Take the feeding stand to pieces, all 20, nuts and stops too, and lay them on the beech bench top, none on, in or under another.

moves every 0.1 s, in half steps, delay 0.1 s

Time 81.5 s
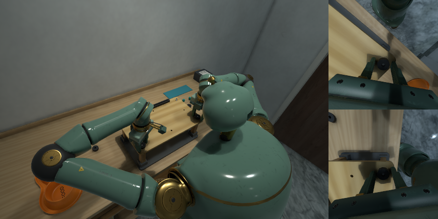C541 R555653409499600499560500420042e617615443 L485654358500600500436500424042e437597305

R501500499499602499500 L501498499500602500500
R501500499500562500500 L500498500500562500500
R501500499500514500460 L500500500500514500460
R500498500500458500460 L501500499500458500460
R500498500500412500466 L501498499500412500467
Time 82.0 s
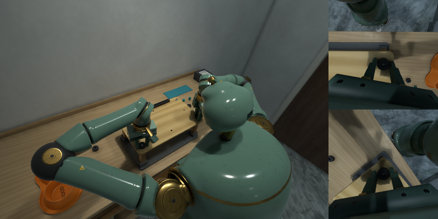C541 R556653409499600499529500404030e616616444 L485654358500600500413500450030e437597305

R501498499500392500500 L501498499500392500500
R501498499501388501500 L501498499500388500500
R501498499501390501500 L501498499500390500500e499500499
R500498500500390500500 L501498499501388499500
R500498500500390500500 L501498499501390499500
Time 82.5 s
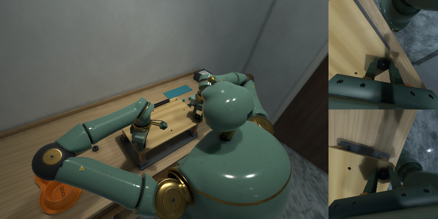C541 R555653409500600498597500476030e618612443 L485653358500600500499500400030e436598306

R500498500500390500500 L501498499500390500500
R501498499501390501500 L501498499500390500500
R501498499501390501500 L501498499501390499500
R500498500501390501500 L501498499501390499500
R500498500500390500500 L501498501500390500500e499504504
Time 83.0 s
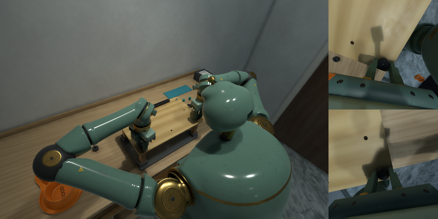C541 R555653409501600499570500572030e619608442 L486653358500600501586501449030e435601306

R500498500500390500500 L501498501500390500500
R500498500501388501500 L501498499501390499500
R500498500501390501500 L501498499501390499500
R500498500500390500500 L500498500501390499500e501504501
R500498500500390500500 L501498501500390500500
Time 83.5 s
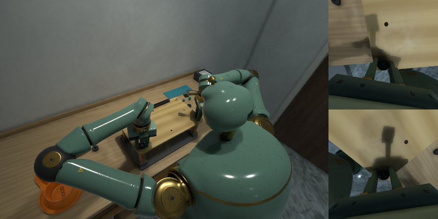C541 R555653409502600500473500596030e619605441 L486653359499600500588500547030e435602307

R500498500501388501500 L501498501500388500500
R500498500500390500500 L501498501501390499500
R500498500500390500500 L500498500503390500500
R501498499501390501500 L500498500501390501500
R501498499500390503500 L501498501500390500500
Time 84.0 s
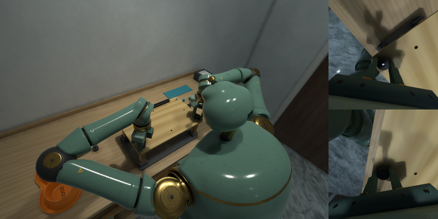C541 R555653409500600501403500525030e620602440 L486653359499600500503500600030e434605308

R500498500500390500500e506486494 L501498501500390500500e499506501
R500498500500390500500 L500498500503390500500
R500498500500390500500 L501498499503390500500
R500498500500398500500 L500498500500398500500
R500498500500436500500 L500498500500436500500
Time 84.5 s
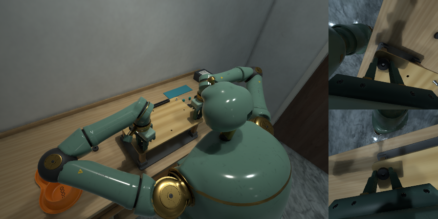C541 R555653409499600501428500431030e621600439 L485653359500600499416500555030e434608309

hold
hold
hold
R501498499500546500515 L500498500501546501515
R501498499500592500512 L501498499501592501512
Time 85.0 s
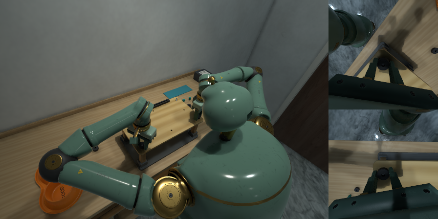C541 R555653409499600500425500433039e621600439 L485653359499600499418500558044e434608309

R501498499500608500500 L501498499500608500500
R501500499500610500500 L501500499500610500500
R500500500501610501500e500502500 L501500499500610500500
R500500500500610500500 L501500499500610500500
R501498499500610500500 L500498500500610500500e503482494
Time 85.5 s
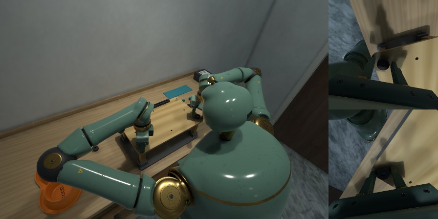C541 R555653409500600501405500530042e621602440 L486653359499600500508500600042e434606308

R501498499500610500500 L500498500500610500500
R501500499500610500500 L501498499500610500500
R500500500500610500500 L501500499500610500500
R500500500500610500500 L500500500500610500500
R501498499500610500500 L500498500500610500500
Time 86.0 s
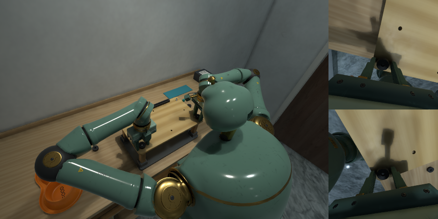C541 R555653409501600500478500598042e620604441 L486653359500600500590500543042e435602307

R501498499500610500500 L501498499500610500500
R500498500500610500500 L501500499500610500500
R501500499500610500500 L501500499500610500500
R501500499501610499500 L500498500501610499500e503488491
R501500499501610499500 L500498500501610499500
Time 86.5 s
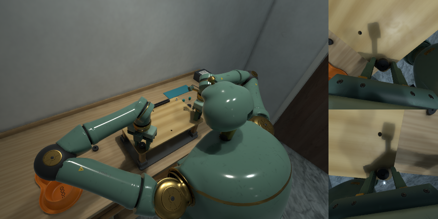C541 R555653409501600499573500568042e619608442 L486653358500600500583500444042e436600306

R499500499500610500500 L500498500500610500500
R499500499500608500500e497508503 L501500499500610500500
R501500499500610500500 L501500499500610500500
R501498499500610500500 L500498497500608500500
R500498500500610500500 L500498500500610500500
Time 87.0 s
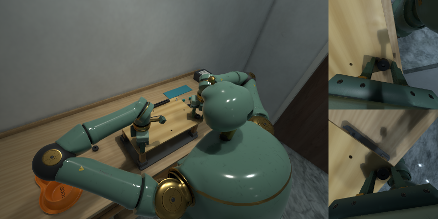C541 R555653409500600499596500471042e618611443 L485653358501600500493500400042e436598306

R500500500500610500500 L500500500500610500500
R501500499500610500500 L501500499500610500500
R500500497500610500500 L501498499500610500500e503488494
R500498500500602500500 L501498499500602500500
R500498500500562500500 L500498500500564500500
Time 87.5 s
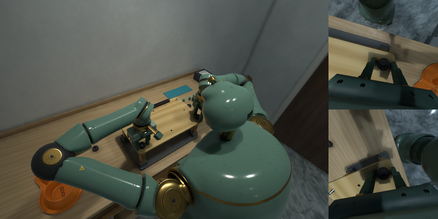C541 R555653409499600500525500403042e616616444 L485653358501600500411500454042e437596305

R501500499500514500460 L500500500500514500460
R501500499500456500460 L499500499500456500460
R501500499500412500490 L500498497500412500469
R501500499499392499490 L501498499499392501500
R501500499501388499490 L501498499499388501500
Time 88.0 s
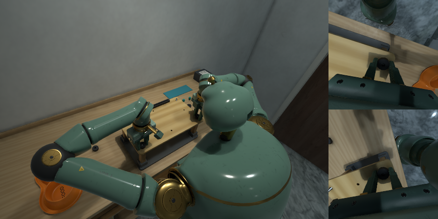C541 R555653409499600499572500431030e617614443 L485653358501600500449500414031e437597305

R501500499500390500500 L501498499500390500500e500500500
R501500499500390500500 L500498497500390500500
R503500500500390500500 L501498499500390500500
R501500501500390500500 L501498499499390499500
R500500500501390499500 L501498499499388499500
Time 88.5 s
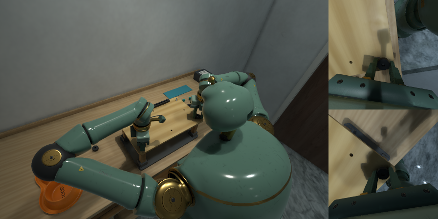C541 R555652409500600498598500518030e619610442 L486653358500600501539501408031e436599306

R501500499503390500500 L501498499499390499500
R501500499501388501500 L501500499500390500500
R503500500500390500500 L503498500500390500500e499502501
R500500500500390500500 L503498500501390499500
R500500500500390500500 L501498499501390499500
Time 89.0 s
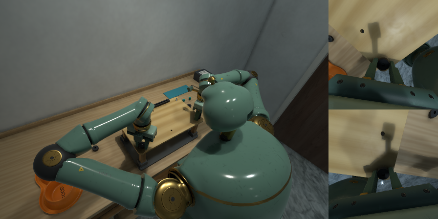C541 R555652409501600499534500594030e619606441 L486653358499600501599501488031e436600307

R500500500501390501500e503482494 L501498499501390499500
R500500500501390501500 L503498500500390497500
R500500500501390501500 L501498501501390499500
R500498500501390501500 L501498501501390499500
R500498500501390501500 L501498501501390499500e496508501
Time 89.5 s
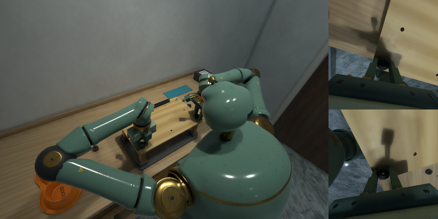C541 R555652409501600501436500577030e620603440 L486653359499600500561501579031e435603308

R500498500501388501500 L501498501501388499500
R500498500501390501500 L501498501503390500500
R500498500500392500500 L500498500503392500500
R500498500499390501500 L500498500503390500500
R500498500499390501500 L500498500503390500500e500508503
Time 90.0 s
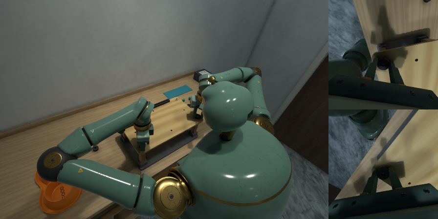C541 R555652409500600501401500483030e621600439 L485653359499600499462500592031e434607309

R500498500500390500500 L500498500501390501500
R500498497500398500500 L500498500500398500500
R500498497500436500500 L500498500500436500500
L501500499501478501500
hold
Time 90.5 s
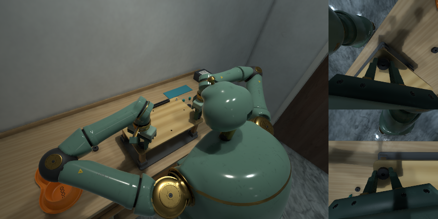C541 R555652408500600501435500424030e621599439 L485653359500600499411500546031e434609309

R501498499499500501500
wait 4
L500500500
hold
hold
R499498499500546500514e503496500 L500500500501546501514
R499498499500592500512 L500500500500592500511
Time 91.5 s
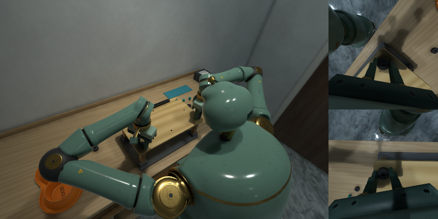C541 R555652409499600501432500427030e621599439 L485653359500600499414500550031e434608309

R500498500499608501500 L499500499500608500500
R500500500499610501500 L499500499500610500500e501484490
R501500499500610500500 L501500499501610501500
R501500499500610500500 L501498499500610500500
R501500499500610500500 L501498499500610500500
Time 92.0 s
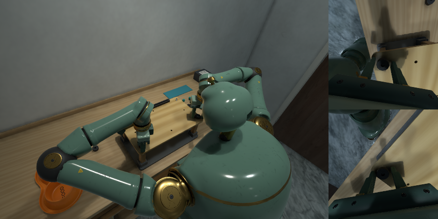C541 R555652409500600501402500520042e620601440 L486653359499600500498500600042e434605308

R501500499500612500500 L500498500501610499500
R501498499500612500500 L500500500500610500500
R500500500500610500500 L501500499500610500500
R501500501500610500500e499504501 L501498499500610500500e504486496
R501498499500610500500 L500498500500610500500
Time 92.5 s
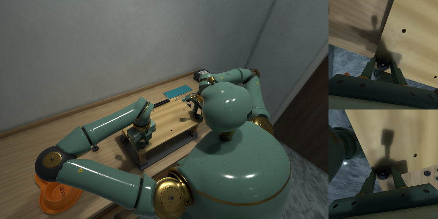C541 R555652409501600500468500595042e620604441 L486653359500600500585500553042e435602307

R500498497500610500500 L501498499500612500500
R500500500500608500500 L501500499500610500500
R500500500501610499500 L500500500500610500500
R501500499501610499500 L500498500500610500500
R501500499500610500500 L501498499500610500500e501488493
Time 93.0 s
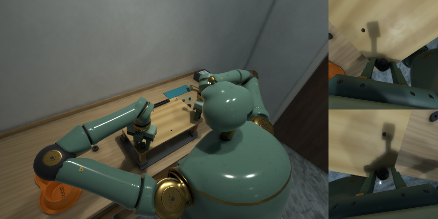C541 R555652409501600499566500575042e619607442 L486653358500600500588500452042e436600307

R501500499501610501500 L501500499500610500500
R501498499500610500500 L500498500500608500500
R499498499500610500500 L499498499500608500500
R500500500500608500500e496508501 L501500499500610500500
R501500499500610500500 L501500499500610500500
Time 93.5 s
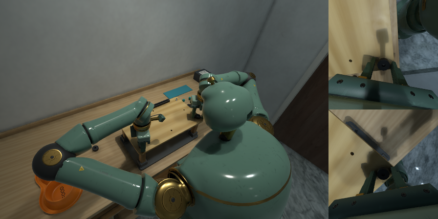C541 R555652409500600499598500481042e618611443 L485653358500600500504500400042e436598306

R501498499500610500500 L500498500500610500500
R500498500500610500500 L500498500500610500500e504488496
R500500500500610500500 L501500499500610500500
R501500499500602500500 L501500499500602500500
R501500499500562500500 L500500500499564501500
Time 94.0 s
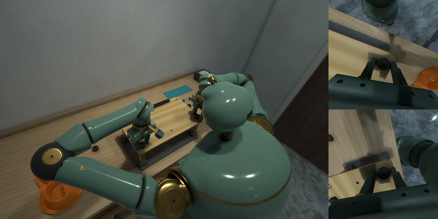C541 R556652409499600500533500406042e616615443 L485653358500600500416500446042e437596305

R501500499500514500460 L500498500500514500460
R500498500500458500460 L501498499500456500460
R499498499500412500470 L500498497500412500469
R501498499500392500500 L501498499500394500500
R501498499500390500500 L501498499500390500500
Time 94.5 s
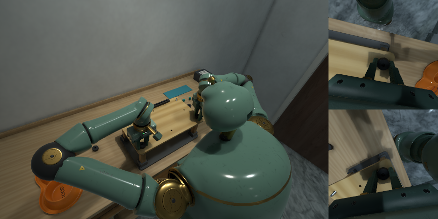C541 R555652409499600499556500417030e617613443 L485653358500600500432500427031e437597305

R501498499500390500500 L501498499500388500500e500502503
R501498499500388500500 L501498499501388499500
R501498499500390500500 L501498499501390499500
R501498499500390500500 L501498499501392499500
R501498499500390500500 L503498500500392500500e497502500
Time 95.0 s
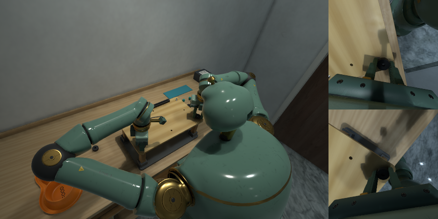C541 R555652409500600499600500507030e619609442 L485653358500600500529500404031e436599306

R501498499500390500500 L501498501501388499500
R500498500500390500500 L500498500501388499500
R500498500500390500500 L500498500501390499500
R500498500500390500500 L503498500500390500500
R503498500501390501500 L503498500500390500500
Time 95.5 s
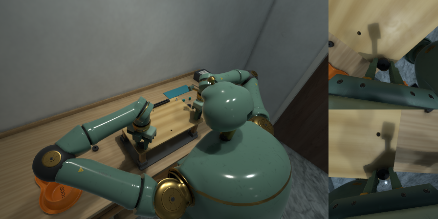C541 R555652409501600499534500594030e619606441 L486653358500600500599500488031e435601307

R503498500501390501500 L500498500503390500500e499506499
R500498500501390501500 L500498500503390500500
R500498500501390499500 L500498500500390500500
R500498500501390499500 L501498501500390500500
R500498500501390501500 L500498500500390500500
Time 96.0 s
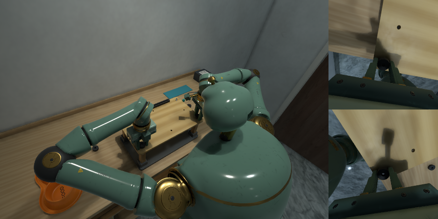C541 R555652409501600500436501577030e620603440 L486653359500600500561500580031e435603307

R500498500501390501500e506484494 L501498499501390501500e499504501
R500498500501390501500 L501498499501390501500
R500498500501390501500 L500498500500390500500
R500498500500390500500 L500498500500390500500
R500498500500390500500 L500498500501390501500
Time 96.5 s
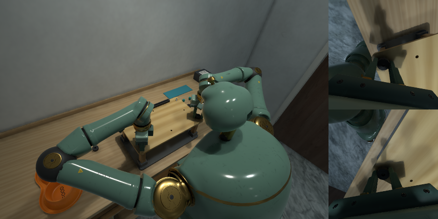C541 R555652409500600501400500494030e621600439 L485653359500600499472500596031e434606308

R500498500500390500500 L500498500501390501500
R500498500500398500500 L500498500500398500500e500504503
R500498500500436500500 L500498500500436500500
R501498499500476503500 L501498499501476501500
hold
